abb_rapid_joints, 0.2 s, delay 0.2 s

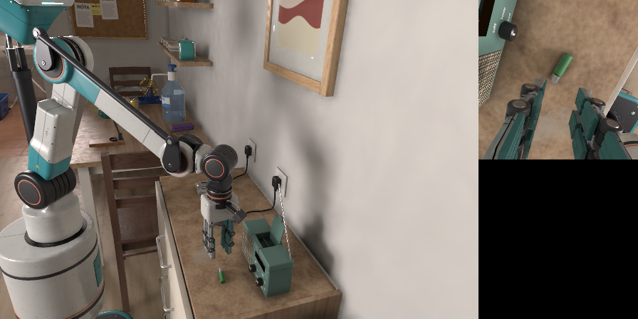R joints 37 22 122 0 90 44, 492 -351 95, 0 0 -100, -99 -15 0, 35. Torso joints 18. Camera 289 -1057 692, 31 86 -42, 95 -32 4
MoveAbsJ [37.3,21.6,122.1,0.1,90.1,44.2], vmax, fine, tool0;
g_MoveTo 35.1;
Set_torso [18.2];

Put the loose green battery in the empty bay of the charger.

MoveAbsJ [38.4,26.2,126.6,-0.1,89.7,57.7], vmax, fine, tool0;
g_MoveTo 33.6;
